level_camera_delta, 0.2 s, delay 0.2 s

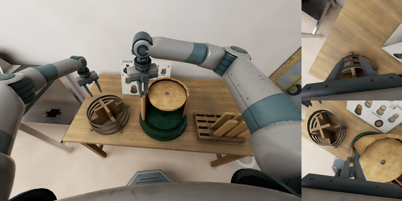R -42 453 398, -5 100 -2, 95 5 31, 14. L -418 645 578, 3 100 -4, 79 0 61, 60. Base. Head -5 52. Camera 788, 0 79 62, 100 0 0

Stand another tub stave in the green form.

R518512503499499502486 L500500500500500500500 B500500500
